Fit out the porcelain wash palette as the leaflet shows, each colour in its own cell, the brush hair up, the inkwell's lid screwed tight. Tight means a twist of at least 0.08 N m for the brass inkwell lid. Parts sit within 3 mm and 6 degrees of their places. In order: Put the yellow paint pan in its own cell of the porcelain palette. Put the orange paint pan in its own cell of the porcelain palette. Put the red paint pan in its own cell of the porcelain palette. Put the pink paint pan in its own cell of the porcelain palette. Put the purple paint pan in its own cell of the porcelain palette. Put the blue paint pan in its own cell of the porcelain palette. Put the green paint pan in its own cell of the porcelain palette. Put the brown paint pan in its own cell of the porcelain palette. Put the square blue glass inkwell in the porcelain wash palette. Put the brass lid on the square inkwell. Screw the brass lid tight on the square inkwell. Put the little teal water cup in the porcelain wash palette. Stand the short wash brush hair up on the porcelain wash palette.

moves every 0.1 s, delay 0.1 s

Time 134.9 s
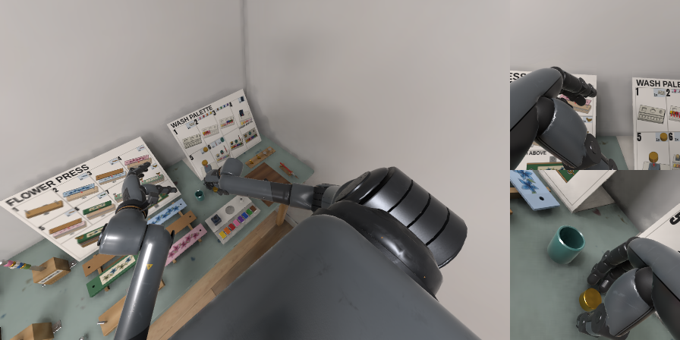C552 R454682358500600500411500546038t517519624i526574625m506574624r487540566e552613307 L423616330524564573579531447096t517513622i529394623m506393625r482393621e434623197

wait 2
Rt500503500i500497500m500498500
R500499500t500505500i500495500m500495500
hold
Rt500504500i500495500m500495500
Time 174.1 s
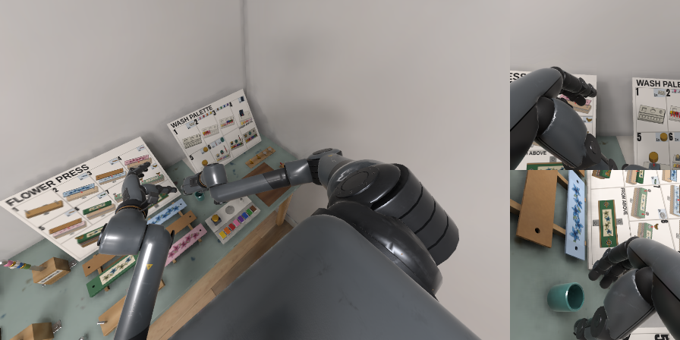C552 R438669348494591542401500486053t517512623i527581625m506581624r487540566e549598326 L423616330524564573579531447096t517513622i529394623m506393625r482393621e434623197

R500513499501501500500
R500512500
R500511500
R500510500
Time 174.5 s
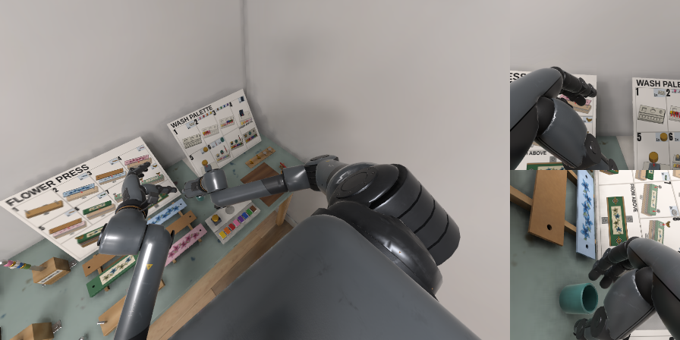C552 R438675348495590542401500487053t517512623i527581625m506581624r487540566e548601323 L423616330524564573579531447096t517513622i529394623m506393625r482393621e434623197

R500507499
R500502500
hold
hold
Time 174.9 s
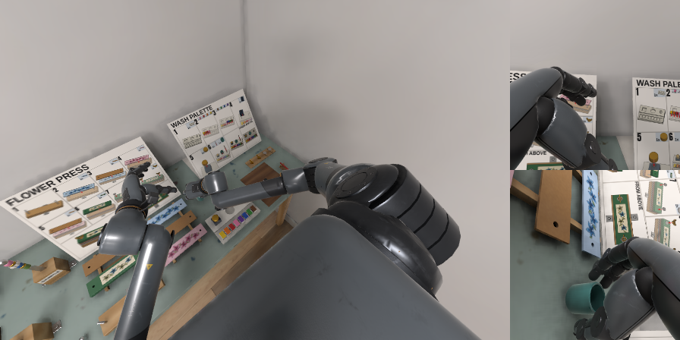C552 R438677348495590542401500487053t517512623i527581625m506581624r487540566e547603322 L423616330524564573579531447096t517513622i529394623m506393625r482393621e434623197

R500500500t500504500i500497500m500498500
Rt500506500i500495500m500495500
hold
Rt500505500i500495500m500495500
Ri500495500m500496500
